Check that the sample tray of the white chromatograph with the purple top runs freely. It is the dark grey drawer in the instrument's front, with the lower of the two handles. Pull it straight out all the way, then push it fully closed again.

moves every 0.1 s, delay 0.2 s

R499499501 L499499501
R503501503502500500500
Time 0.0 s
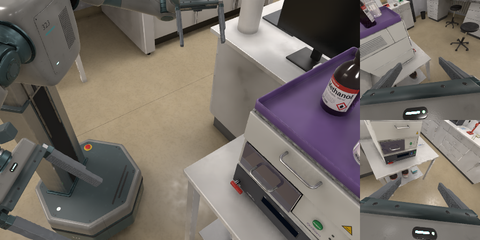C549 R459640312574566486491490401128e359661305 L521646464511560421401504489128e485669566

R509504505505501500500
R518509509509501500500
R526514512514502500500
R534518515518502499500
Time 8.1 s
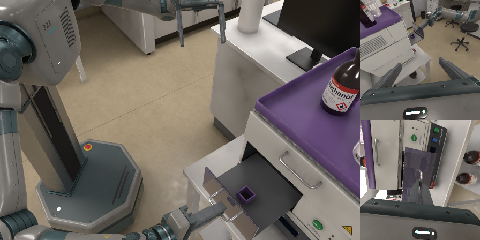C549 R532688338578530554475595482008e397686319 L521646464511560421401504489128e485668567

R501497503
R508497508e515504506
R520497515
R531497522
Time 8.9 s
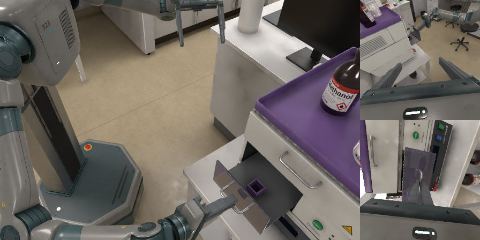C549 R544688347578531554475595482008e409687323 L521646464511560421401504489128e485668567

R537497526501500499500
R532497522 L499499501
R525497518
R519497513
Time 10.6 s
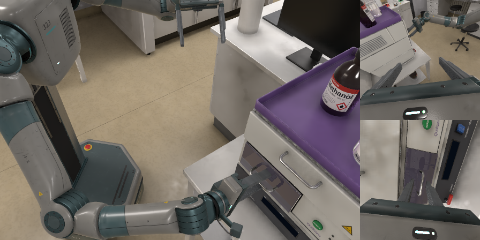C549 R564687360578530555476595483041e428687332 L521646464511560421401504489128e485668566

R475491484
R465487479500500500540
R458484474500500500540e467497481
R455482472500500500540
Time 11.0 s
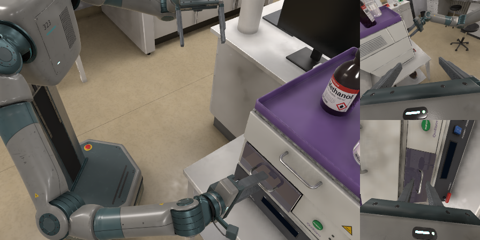C549 R559686357578530554475595482041e422686328 L521646464511560421401504489128e485668566

R457483473500499500540
R463485476500499500533
R471488482
R479491488
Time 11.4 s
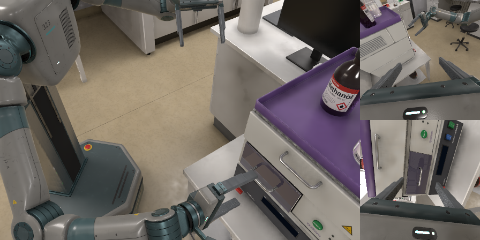C549 R545681347578530554475595482128e409684321 L521646464511560421401504489128e485668566

R488494494
R494496498
hold
hold
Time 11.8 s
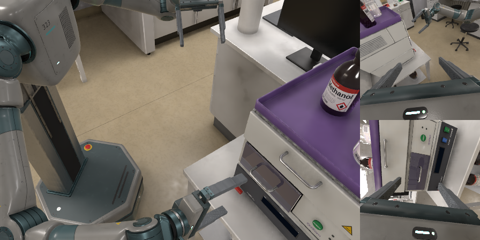C549 R538678343578530555475595482128e405683318 L521646464511560421401504489128e485668566

hold
hold
R499499501
hold
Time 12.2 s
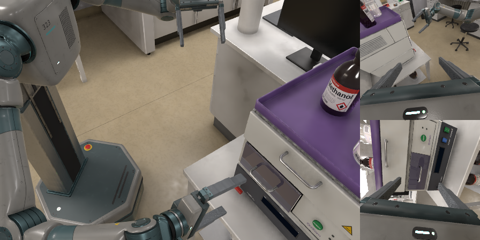C549 R538678343578530555475595482128e405683318 L521646464511560421401504489128e485668566

hold
hold
R499499501
hold
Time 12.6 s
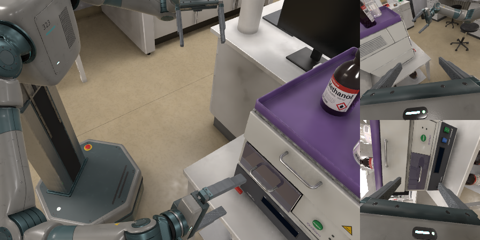C549 R538678343578530555475595482128e405683318 L521646464511560421401504489128e485668566

hold
hold
R499499501
done
